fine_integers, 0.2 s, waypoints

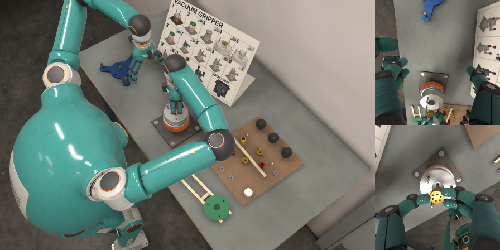R 402 4 151, 0 2 -100, -48 -88 -2, 20, tips 0 -21 131, 12 14 130, -12 17 130. L 378 194 171, 0 0 -100, 98 17 0, 116, tips 0 67 145, 12 -66 147, -12 -66 146. Base. Camera 63 -672 1284, 25 44 -86, 87 -50 0
40155,402,15112,-30267,7741,117,1989,0,-2125,13071,1152,1402,12999,-1151,1746,13022,37839,19368,17126,20166,24048,45,11563,0,6697,14539,1151,-6582,14712,-1152,-6570,14642,0,0,0

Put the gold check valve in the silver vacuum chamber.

40064,266,14431,-29647,8032,178,549,0,-1827,12948,1152,1278,12937,-1152,1378,12851,37844,19319,17117,20165,24051,48,11573,0,6689,14544,1152,-6618,14703,-1151,-6563,14705,1,7,0
